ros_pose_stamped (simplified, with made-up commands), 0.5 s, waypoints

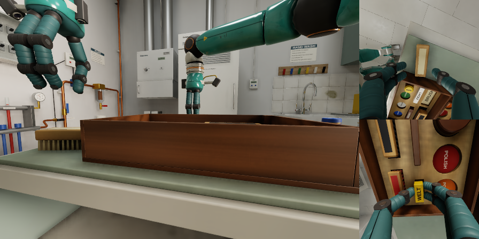R 648 -132 909, 2 -1 -100, -90 43 -2, 13, tips 0 -16 145, 12 14 147, -12 15 146. L 452 151 988, 0 0 -100, 100 -7 0, 52, tips 0 35 146, 12 -34 147, -12 -34 147. Base. Camera 183 -13 944, 99 -14 -9, -14 -99 0
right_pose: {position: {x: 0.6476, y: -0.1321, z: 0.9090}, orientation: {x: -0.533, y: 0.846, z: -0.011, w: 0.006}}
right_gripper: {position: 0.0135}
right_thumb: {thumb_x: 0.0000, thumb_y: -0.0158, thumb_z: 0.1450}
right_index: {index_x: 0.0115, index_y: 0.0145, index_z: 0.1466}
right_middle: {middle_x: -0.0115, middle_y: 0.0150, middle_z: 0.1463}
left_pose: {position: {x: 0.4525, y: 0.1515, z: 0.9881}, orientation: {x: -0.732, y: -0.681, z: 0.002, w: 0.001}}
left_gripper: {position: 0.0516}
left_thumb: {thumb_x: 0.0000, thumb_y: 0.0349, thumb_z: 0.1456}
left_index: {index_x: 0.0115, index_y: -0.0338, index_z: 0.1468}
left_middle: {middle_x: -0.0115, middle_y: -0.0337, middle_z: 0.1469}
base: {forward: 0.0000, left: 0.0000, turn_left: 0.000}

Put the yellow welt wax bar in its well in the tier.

right_pose: {position: {x: 0.6452, y: -0.1302, z: 0.9065}, orientation: {x: -0.532, y: 0.847, z: -0.010, w: 0.007}}
right_gripper: {position: 0.0000}
right_thumb: {thumb_x: 0.0000, thumb_y: -0.0085, thumb_z: 0.1421}
right_index: {index_x: 0.0115, index_y: 0.0073, index_z: 0.1443}
right_middle: {middle_x: -0.0115, middle_y: 0.0098, middle_z: 0.1444}
left_thumb: {thumb_x: 0.0000, thumb_y: 0.0347, thumb_z: 0.1455}
left_index: {index_x: 0.0115, index_y: -0.0339, index_z: 0.1467}
left_middle: {middle_x: -0.0115, middle_y: -0.0338, middle_z: 0.1468}
base: {forward: 0.0000, left: 0.0001, turn_left: 0.000}
